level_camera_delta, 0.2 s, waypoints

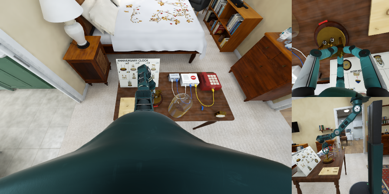R 33 760 450, 0 100 0, -76 0 65, 19, tips 0 -18 153, 16 9 152, -16 9 152. Base. Head -3 62. Camera 917, 0 89 46, 100 0 0

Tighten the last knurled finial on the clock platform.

R500499502500500500486t500507497i493495497m506495497 B500500499
